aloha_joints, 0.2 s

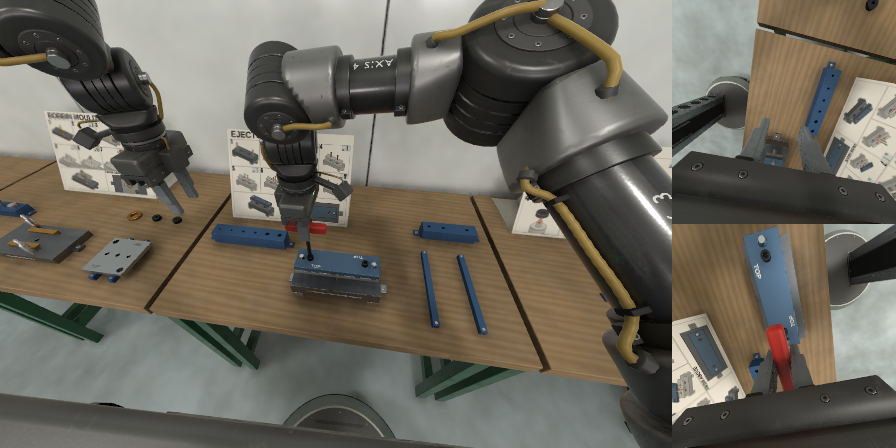R joints 117 -15 -100 81 -77 28 100, 452 100 215, 1 -1 -100, -100 5 -1, 18. L joints 143 43 -128 115 -76 34 60, 452 345 285, 0 0 -100, 100 -6 0, 40. Torso joints 729. Base. Camera 130 7 576, 69 6 -72, 9 -100 0
[2.494, 0.751, -2.242, 2.002, -1.331, 0.587, 1.040, 0.36, 2.046, -0.263, -1.747, 1.417, -1.350, 0.492, 1.741, 0.16, 0.729, 0.000, 0.000, 0.000]

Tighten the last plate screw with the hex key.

[2.493, 0.750, -2.243, 2.000, -1.331, 0.588, 1.039, 0.36, 2.014, -0.260, -1.715, 1.407, -1.394, 0.461, 1.975, 0.00, 0.729, 0.000, 0.000, 0.000]
